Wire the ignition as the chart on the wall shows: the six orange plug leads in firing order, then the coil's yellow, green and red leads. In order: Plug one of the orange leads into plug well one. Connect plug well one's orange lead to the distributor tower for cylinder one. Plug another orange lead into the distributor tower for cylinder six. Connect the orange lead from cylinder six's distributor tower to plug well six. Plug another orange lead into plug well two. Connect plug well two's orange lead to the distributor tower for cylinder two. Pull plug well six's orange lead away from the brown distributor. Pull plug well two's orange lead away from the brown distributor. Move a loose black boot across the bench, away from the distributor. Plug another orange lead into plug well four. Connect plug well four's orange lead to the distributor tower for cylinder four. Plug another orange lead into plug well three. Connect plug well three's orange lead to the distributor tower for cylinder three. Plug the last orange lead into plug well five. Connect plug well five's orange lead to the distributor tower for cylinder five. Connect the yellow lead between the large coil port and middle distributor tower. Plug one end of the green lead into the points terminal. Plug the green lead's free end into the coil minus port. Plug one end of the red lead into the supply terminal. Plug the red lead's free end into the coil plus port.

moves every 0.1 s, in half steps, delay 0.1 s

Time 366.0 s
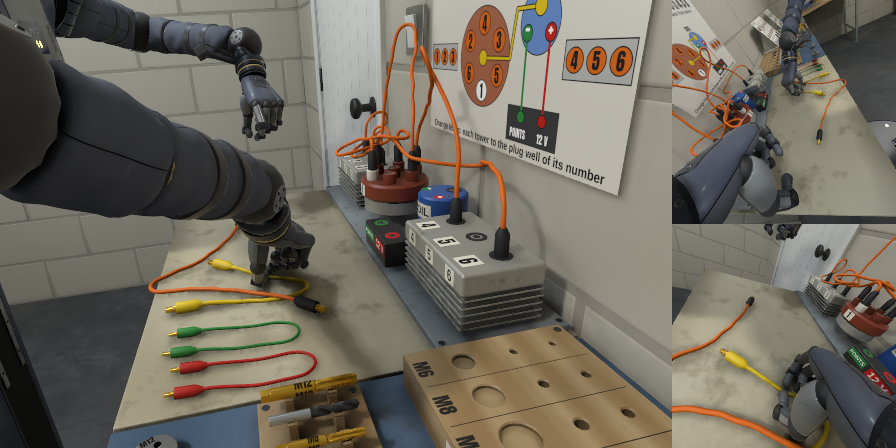C522 R464582399477596513537496593008t517531607i518564607m507543570r490541562l478540556e450503300 L450546485485598491447500585015t517474606i517431607m506457574r490460566l479461560e376487546

Rt500496500i500503500m499500504r500500502l500500502
Rr500500502
R500498498t500499499r500500502l500500502
R502482498i500499500r500500502
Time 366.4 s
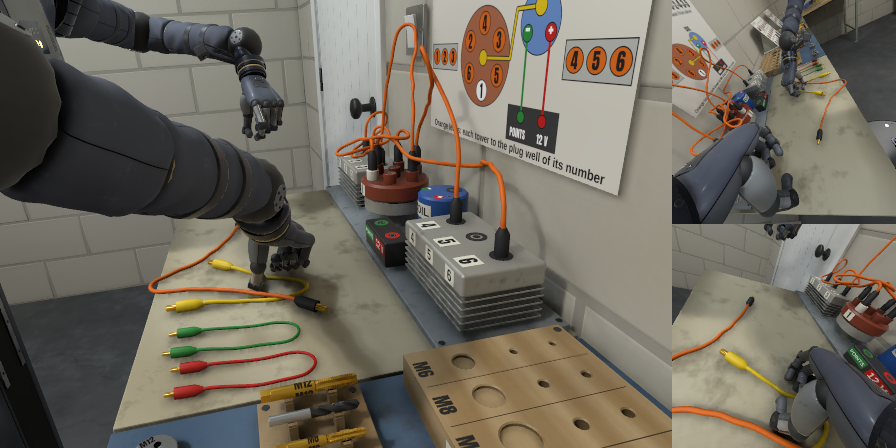C522 R464582399477596513537497593013t517527607i518567607m506543574r490541564l478540558e450503300 L450546485485598491447500585015t517474606i517431607m506457574r490460566l479461560e376487546

R505464497t500501500l501500501
R505448497r500499501l501499501e502470488
R505446497
R502468498
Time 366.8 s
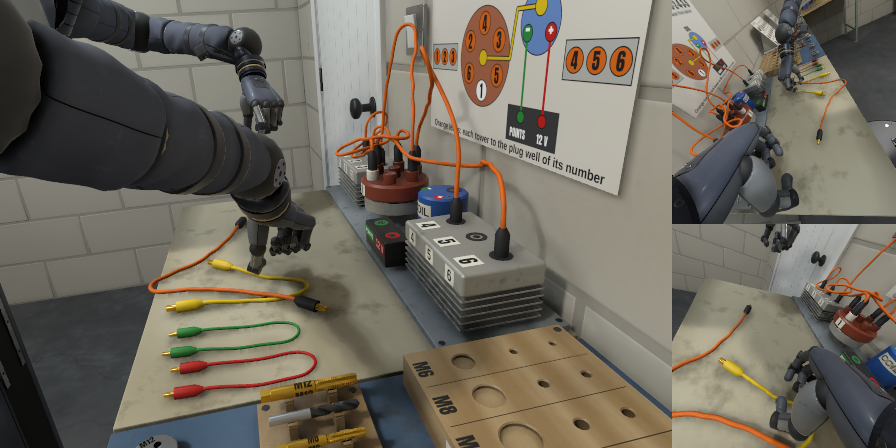C522 R465572398477596513537497593012t517528607i518566607m506543574r490540566l479539559e450498297 L450546485485598491447500585015t517474606i517431607m506457574r490460566l479461560e376487546

R502490500
hold
hold
hold
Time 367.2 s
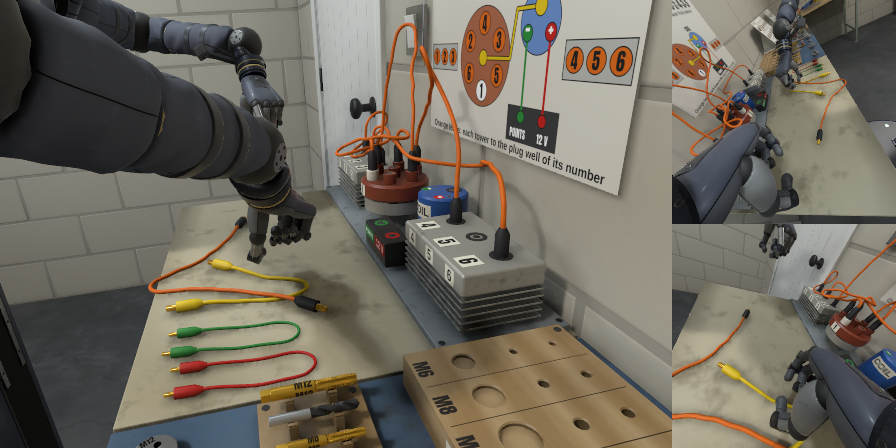C522 R466571398477596513537497593012t517528607i518566607m506543574r490540566l479539559e450497297 L450546485485598491447500585015t517474606i517431607m506457574r490460566l479461560e376487546

hold
R498500500
hold
R498500500
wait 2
R486498530499520504500e496530509
R473494560500540508500e492560521
R468490575504548509500
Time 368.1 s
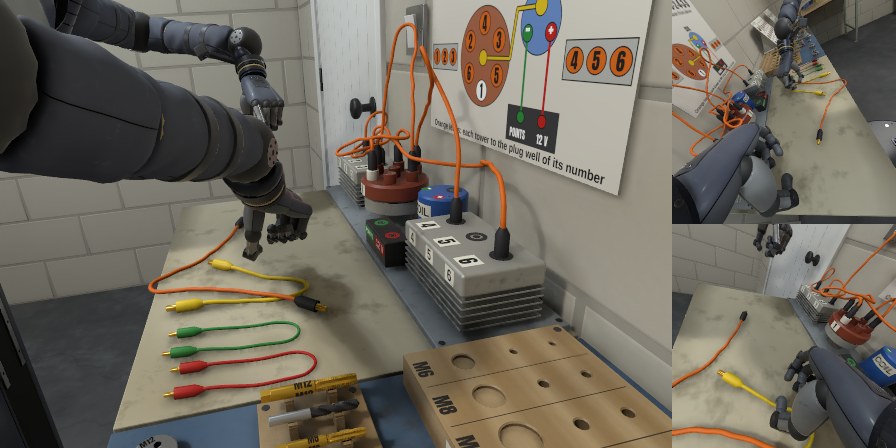C522 R462570405475596516549498587012t517528607i518566607m506543574r490540566l479539559e449504299 L450546485485598491447500585015t517474606i517431607m506457574r490460566l479461560e376487546

R468488575505548507500
R468490575505550507500
R468490575507550506500
R468490575507550506500
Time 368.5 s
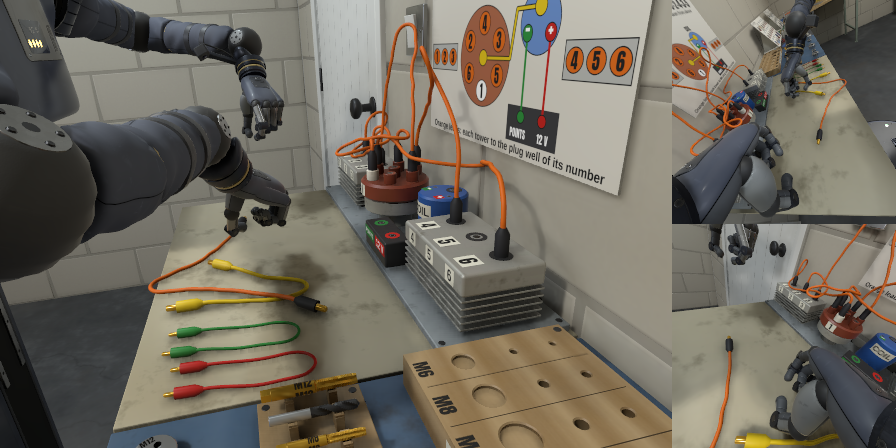C522 R456568421478593528577499563012t517528607i518566607m506543574r490540566l479539559e447522310 L450546485485598491447500585015t517474606i517431607m506457574r490460566l479461560e376487546

R467490577507550506500e480588592
R465490576507550504500
R463490576505548503500
R466492574505548503500
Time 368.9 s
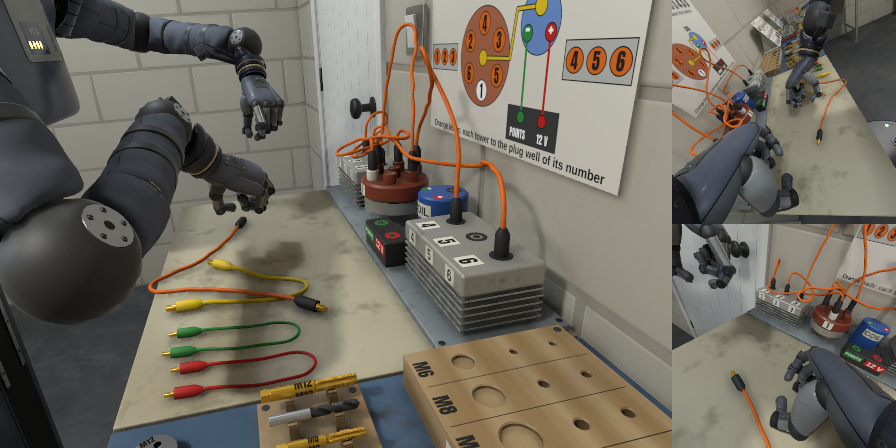C522 R449566438487591540595500531012t517528607i518566607m506543574r490540566l479539559e440540332 L450546485485598491447500585015t517474606i517431607m506457574r490460566l479461560e376487546

R469498569506546501500e453552613
R471510557506542499500e453538594
R476524546505536497500
R483540531505530497500
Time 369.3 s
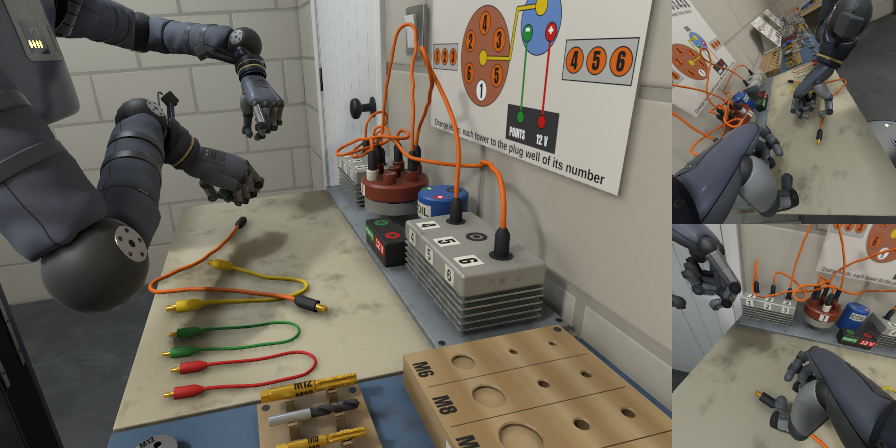C522 R444568451501589546600499499012t517528607i518566607m506543574r490540566l479539559e430550352 L450546485485598491447500585015t517474606i517431607m506457574r490460566l479461560e376487546

R488550518503524495500
R492536507
R498514502500504498500
hold
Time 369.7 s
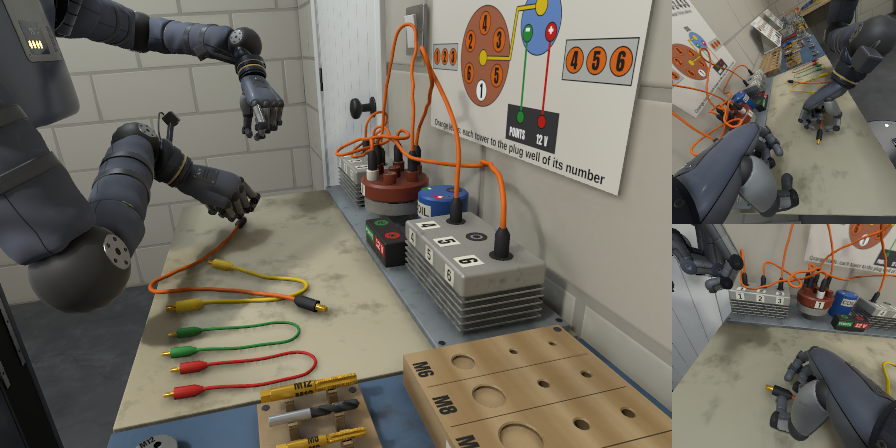C522 R443575453509588547599497488012t517528607i518566607m506543574r490540566l479539559e424552356 L449546485485598491447500585015t517474606i517431607m506457574r490460566l479461560e376487546

hold
R506508499502500500500
R512518501504498499500
R510522500e506498489
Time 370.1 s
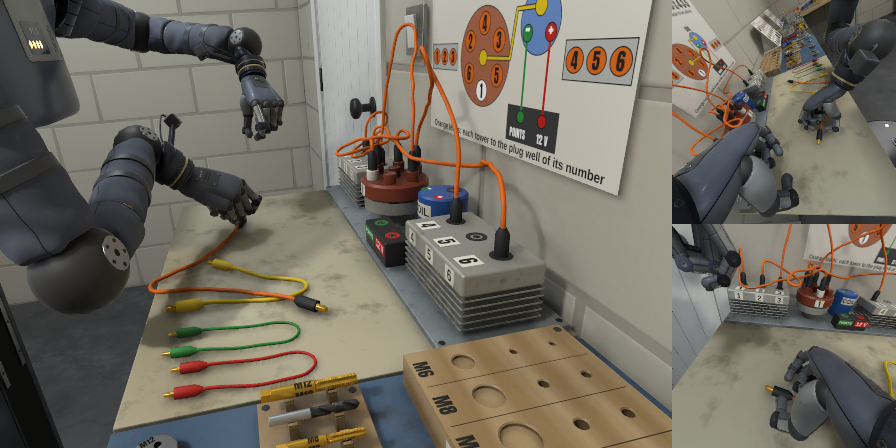C522 R444577454509587548599497488012t517528607i518566607m506543574r490540566l479539559e424552354 L449546485485598491447500585015t517474606i517431607m506457574r490460566l479461560e376487546

R504522501502500500500e505498495
R500524500
R498524500
R498514500
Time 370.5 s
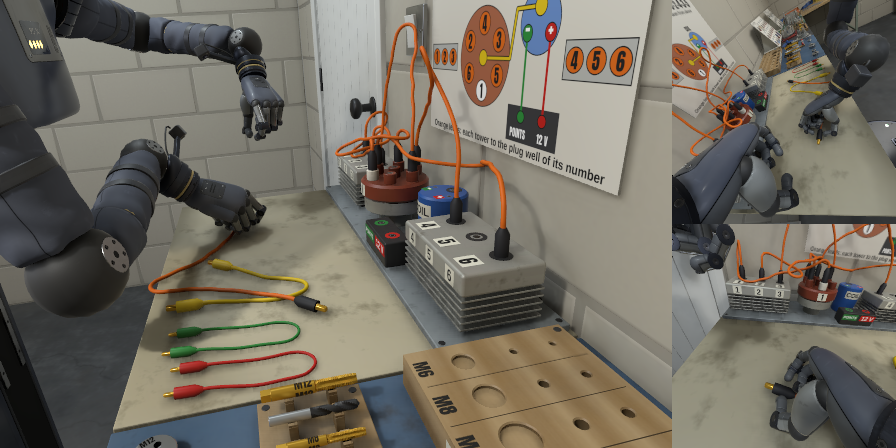C522 R444582454509587549599497488012t517528607i518566607m506543574r490540566l479539559e424552353 L450546485485598491447500585015t517474606i517431607m506457574r490460566l479461560e376487546

hold
hold
Rm501501501
Rt500502500i500498501
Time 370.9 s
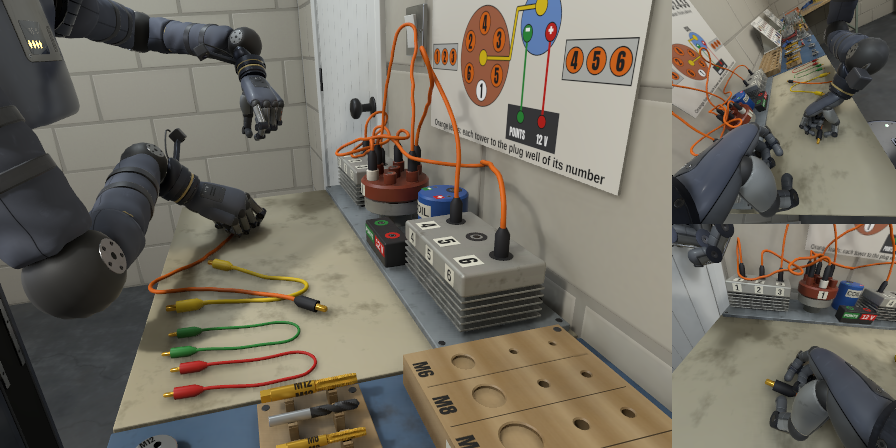C522 R444582454509587549599497488012t518528606i518566607m506543573r490540566l479539559e424552353 L449546485485598491447500585015t517474606i517431607m506457574r490460566l479461560e376487546

Rt500504500i500496501m500500501
Rt500504500i500495500
Rt500503500i501494500
Rt500502500i501495500
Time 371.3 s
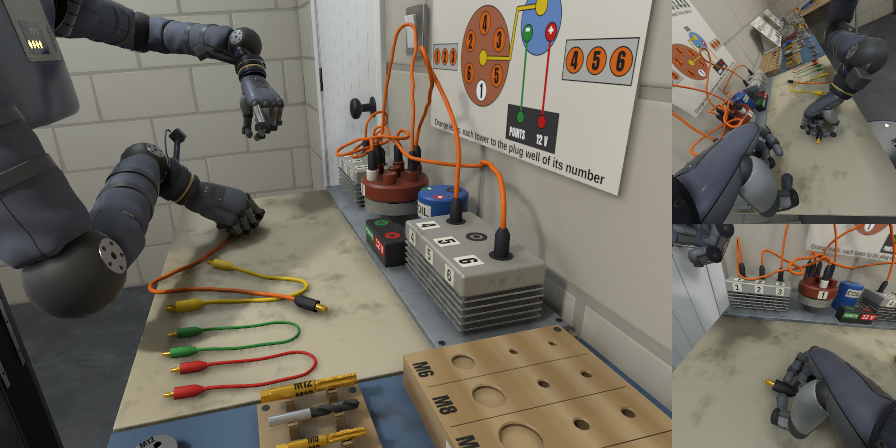C522 R444582454509587549599497488006t518532607i518561608m506543573r490540566l479539559e424552353 L449546485485598491447500585015t517474606i517431607m506457574r490460566l479461560e376487546

Rt500497500i501495500
Rt500505497i501493496m500501500
Rt502515492i503485490m500500497r500500497l500500498
Rt503523487i505480485m500500497l501500497
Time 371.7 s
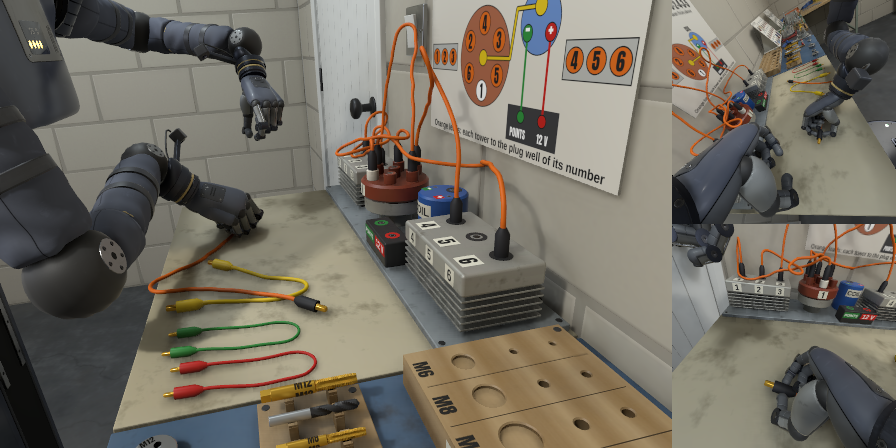C522 R444582454509587549599497488004t518532606i519558608m506544573r490540566l479539559e424552353 L450546485485598491447500585015t517474606i517431607m506457574r490460566l479461560e376487546

Rt503523487i505479486m500500497r500500497
Rm500500497r500500497l501501497
Rt502522487m500500497r500500497
Rm500500497r500500497l500500498
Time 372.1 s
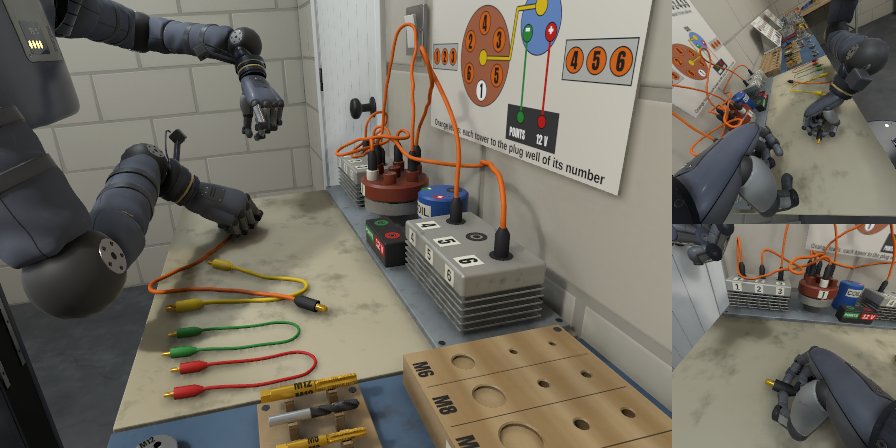C522 R444582454509587549599497488002t518534606i518558607m506544569r490540561l479540555e424552353 L449546485485598491447500585015t517474606i517431607m506457574r490460566l479461560e376487546

Rm500500497r500500497l500500498
R500496500
R500490500i505478485m500500497r500501498l500501498
R503478497498496500500
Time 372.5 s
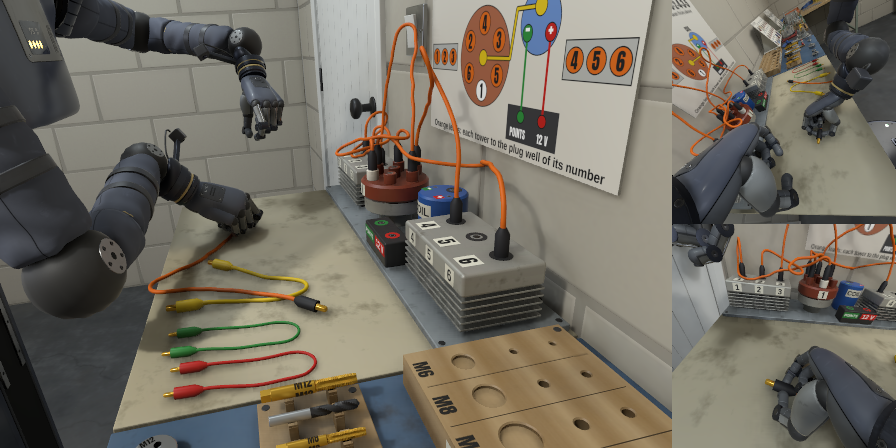C522 R444581454509587549599497488001t518534606i518558608m506544565r491540558l479540553e424552353 L450546485485598491447500585015t517474606i517431607m506457574r490460566l479461560e376487546

R506468493494492501500
R507452487489484502500m500501499r499501499l500501499
R508438481483476503500e550478494
R512428474477466503500e564468495
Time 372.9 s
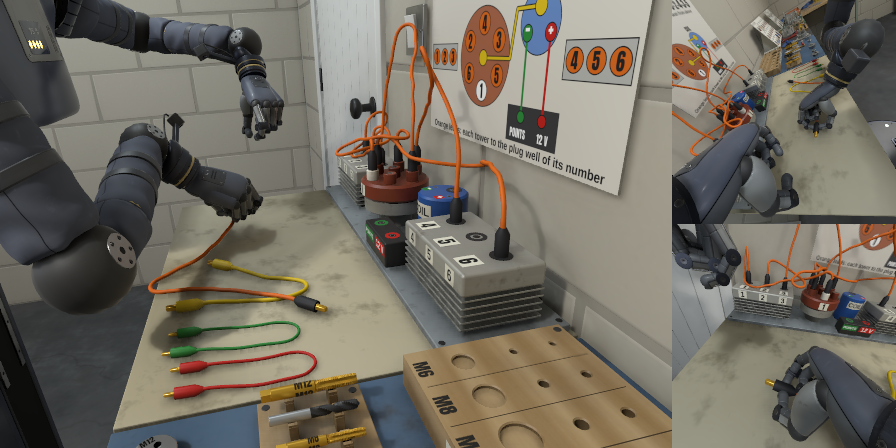C522 R445571451502591542600497500002t518534606i518558608m506545563r490541557l478542551e430549353 L449546485485598491447500585015t517474606i517431607m506457574r490460566l479461560e376487546

R514422470473460500500r500502499e568462496
R516422465472458498500e569456494
R517426459472458496500e570452490
R525436450473456494500e567448475
